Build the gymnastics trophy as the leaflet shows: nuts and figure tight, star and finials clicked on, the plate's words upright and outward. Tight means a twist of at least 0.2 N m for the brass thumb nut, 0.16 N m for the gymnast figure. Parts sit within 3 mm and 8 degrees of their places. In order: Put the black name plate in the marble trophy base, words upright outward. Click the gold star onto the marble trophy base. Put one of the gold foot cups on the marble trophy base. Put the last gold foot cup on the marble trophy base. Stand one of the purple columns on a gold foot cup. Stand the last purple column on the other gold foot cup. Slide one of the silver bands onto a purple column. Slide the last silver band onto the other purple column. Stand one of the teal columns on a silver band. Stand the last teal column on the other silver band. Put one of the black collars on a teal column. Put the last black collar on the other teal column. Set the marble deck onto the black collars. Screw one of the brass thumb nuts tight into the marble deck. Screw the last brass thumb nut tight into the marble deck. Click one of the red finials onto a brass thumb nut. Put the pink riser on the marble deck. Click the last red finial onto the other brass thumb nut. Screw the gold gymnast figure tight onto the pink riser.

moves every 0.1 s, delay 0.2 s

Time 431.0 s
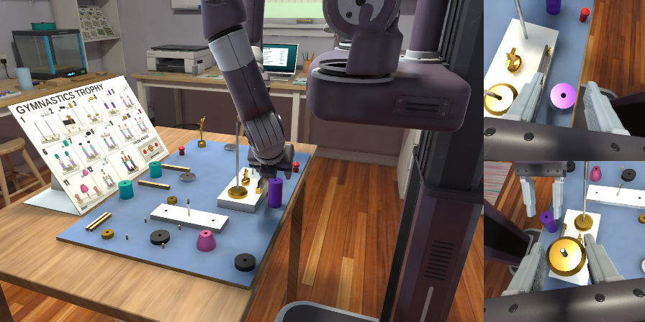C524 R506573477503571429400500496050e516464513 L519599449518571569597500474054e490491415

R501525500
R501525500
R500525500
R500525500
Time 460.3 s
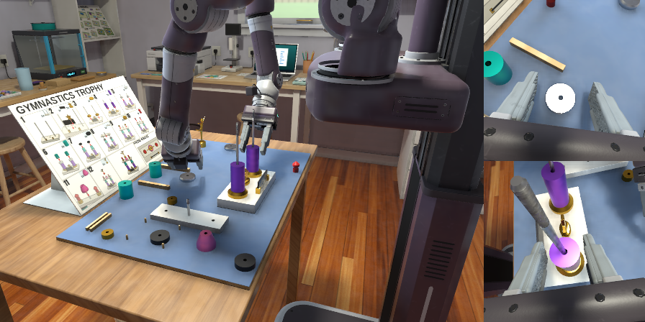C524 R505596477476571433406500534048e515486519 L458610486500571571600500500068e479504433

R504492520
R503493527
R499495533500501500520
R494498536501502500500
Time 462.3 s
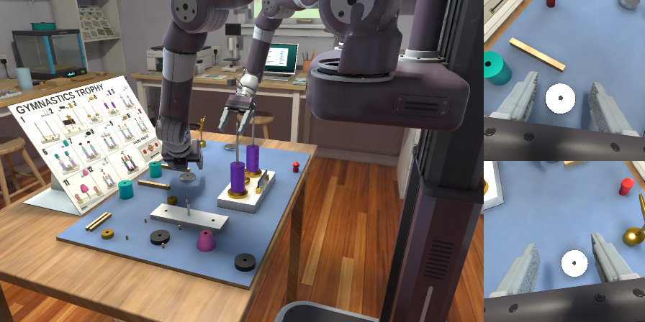C524 R488603540466571438413501549068e528501549 L458610486500571571600500500068e479504433

R501512499
R501507499
R501503499
hold
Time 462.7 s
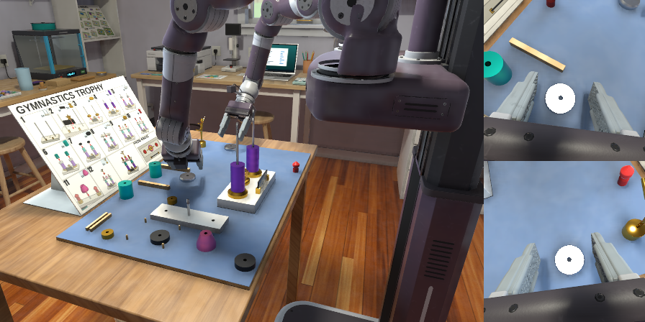C524 R488608541464571440414500550068e528506551 L458610486500571571600500500068e479504433

hold
hold
R500499499
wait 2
L500500499
L500504499
L501507499
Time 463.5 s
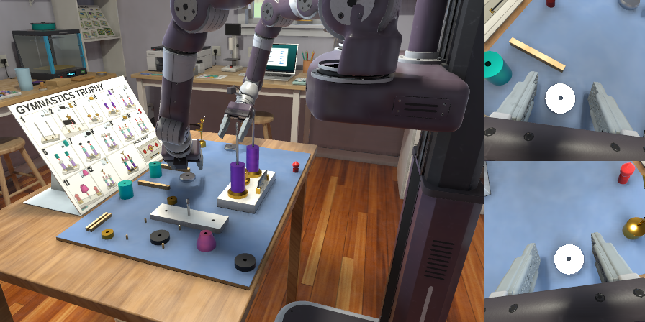C524 R488610541464571440414499551068e528507551 L458610486500571571600500500068e479504433

L501510499
L501510499
L501509498
L501506499
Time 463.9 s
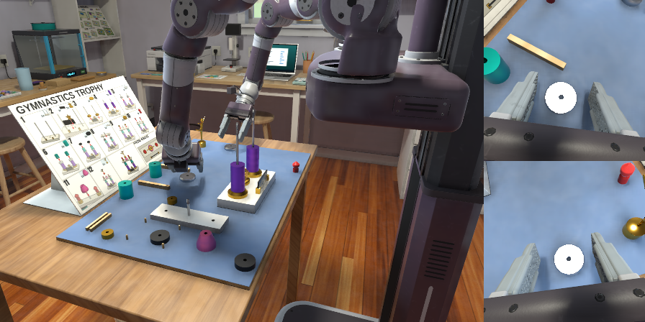C524 R488610541464571440414499551068e528507551 L458613487500571571600500500068e479507433

L501505499
L501504499
hold
L501501499
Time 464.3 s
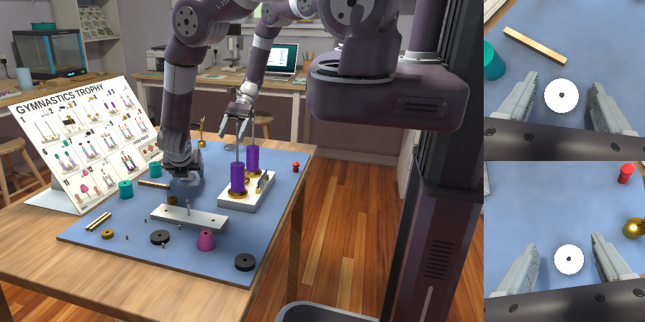C524 R488610541464571440414499551068e528507551 L459617486500571571600500500068e479510433

L501500499500500500460
L501500499500500500460
L501499499500500500460
L501499499500500500490
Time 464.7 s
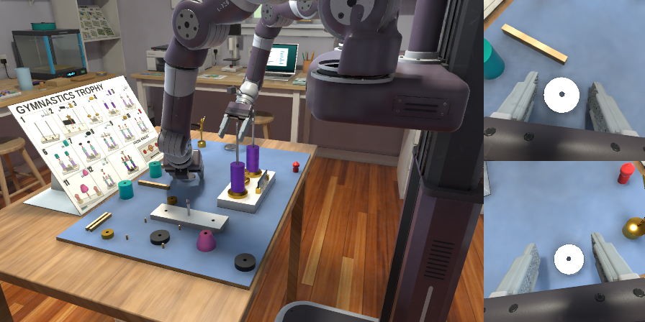C524 R488610541464571440414499551068e528507551 L459618486500571571600500500054e479511433

L500499499500500500490
L500499499500500500490
hold
L501499499
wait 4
L500498499
L500495499
L500490499
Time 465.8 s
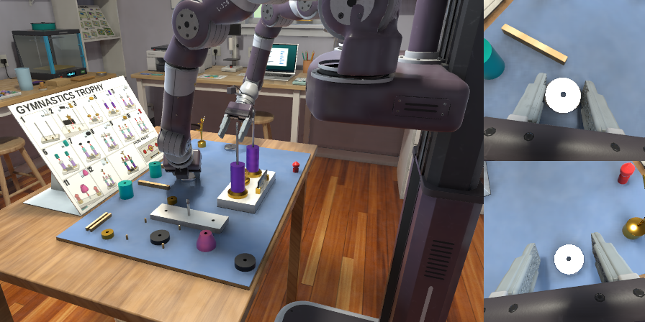C524 R488610541464571440414499551068e528507551 L459618486500571570600500500047e479511433

L501485498
L502479497
L503470495
L504462493
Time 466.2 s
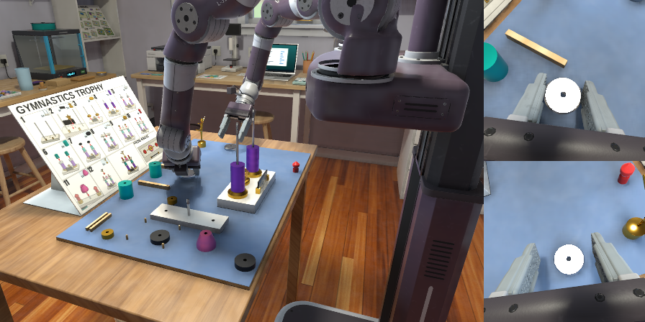C524 R488610541464571440414499551068e528507551 L458615486500571570600500500047e479508433

L507458490501502500500
L510458487501504500500
L515460482500506499500
L519461478500508499500
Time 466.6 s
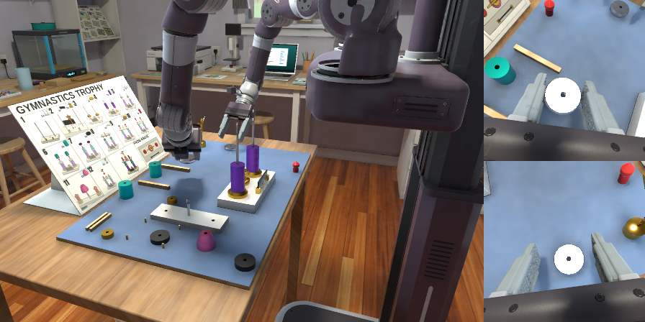C524 R488610541464571440414499550068e528507551 L460600484500571571600501500047e480493431

L521462475500509499500
L522463474500510499500
L523465474500511499500
L523465475500511499500
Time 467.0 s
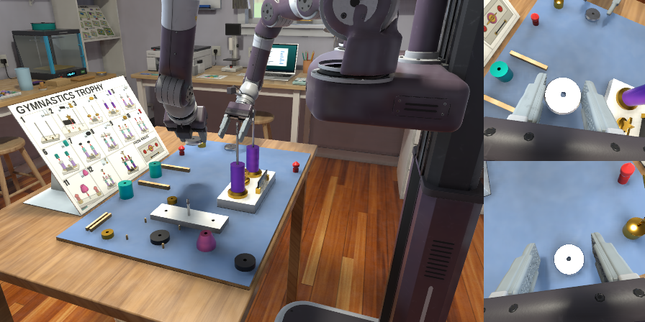C524 R488610541464571440414499550068e528507551 L467583475506571570600501490047e482476425

L523465474500511499500
L524466473500511499500
L524471475500509499500
L524478479500507499500
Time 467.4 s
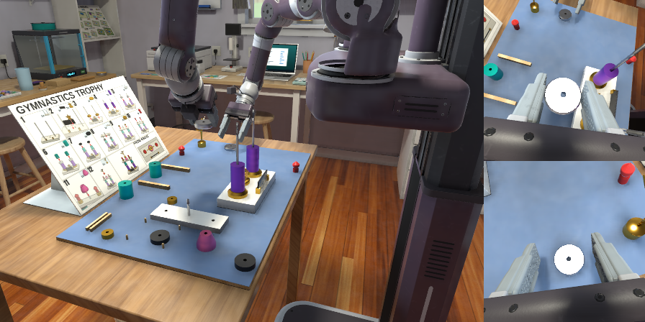C524 R488610541464571440414499550068e528507551 L476569465516571569597501476047e487462417

L525486484500505499500
L525493488
L524497491
L523499492
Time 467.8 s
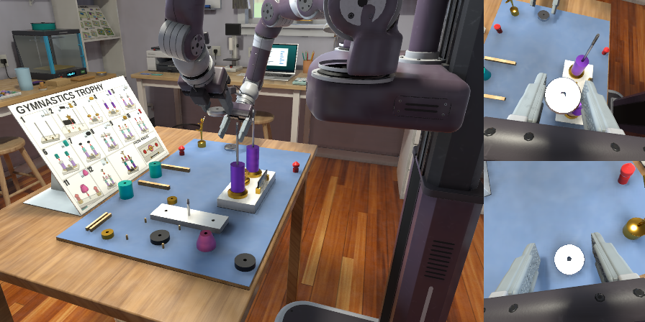C524 R488610541464571440414499551068e528507551 L484560456522571567595501467047e493452411

L518501494
L513503495
L507504497
L502504498
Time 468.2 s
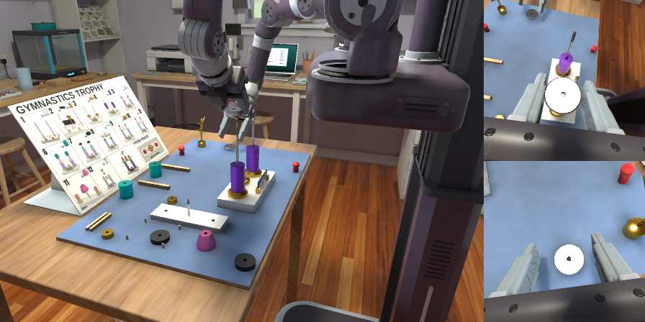C524 R488610541464571440414499551068e528507551 L495559453524571567594500466047e496451409

L500505499
L501505499
L502503499
L501502498
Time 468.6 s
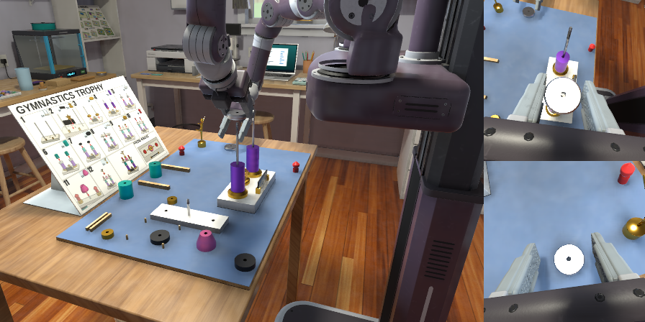C524 R488610541464571440414499551068e528507550 L496561452524571566594500466047e495452409

L501501499
hold
hold
hold
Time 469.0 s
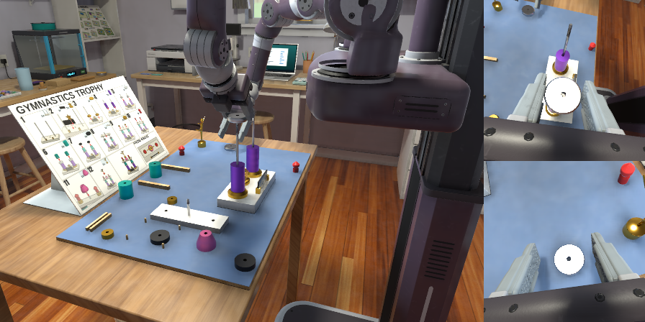C524 R488610541464571440414499551068e528507550 L497562452524571566594500466047e495453410

hold
L500500499
L500501499
L500501499
L500502499
L500503499
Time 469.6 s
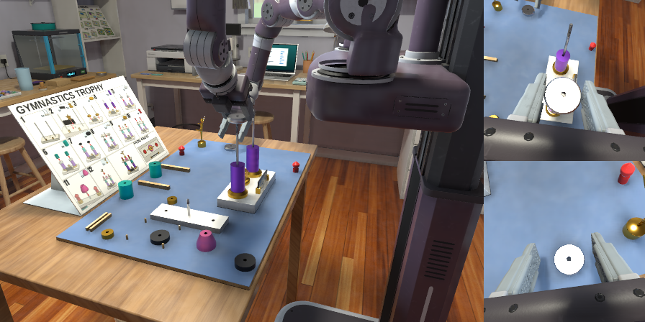C524 R488610541464571440414499551068e528507550 L496563452524571566594500466047e495454410

L501503499
L501503499
L501503499
L500503498
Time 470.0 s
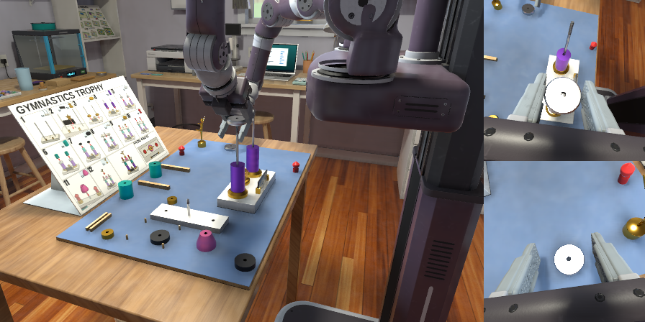C524 R488610541464571440414499551068e528507550 L496564453524571566594500466047e494455410

L500502499
L501501499
hold
hold
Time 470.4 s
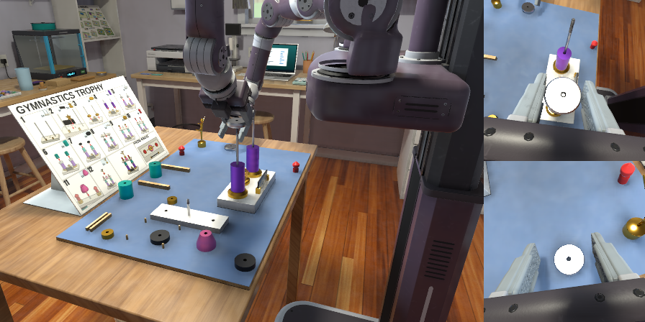C524 R488610541464571440414499551068e528507550 L496565452524571566594500466047e493456410

hold
L501500499
L501502500
L501504499
L501507498
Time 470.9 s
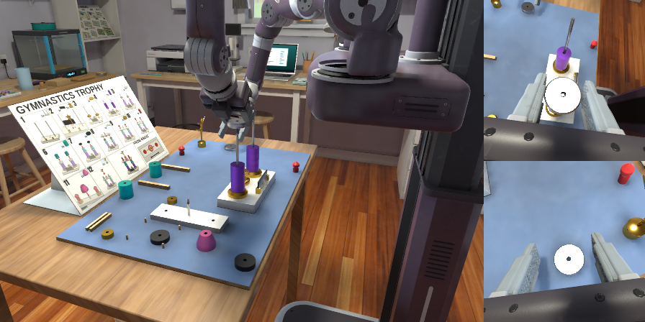C524 R488610541464571440414499551068e528507550 L496566452524571566594500466047e493456410

L500512498
L501517498
L502520498
L502521499
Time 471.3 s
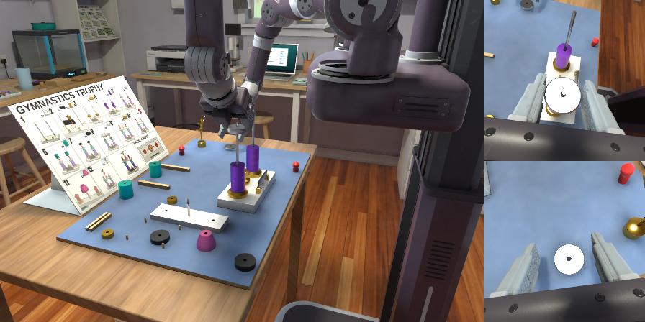C524 R488610541464571440414499551068e528507551 L496570452524571566594500466047e491460411

L502523499
L502523499
L501523499
L501521499
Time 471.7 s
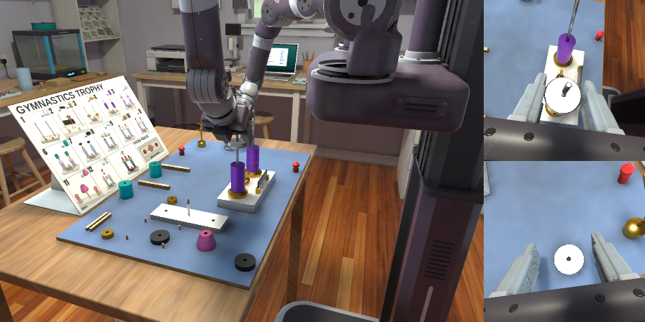C524 R488610541464571440414499551068e528507551 L496578452524571567594500466047e487468412

L501517499
L501513499
L501509499
L501506498
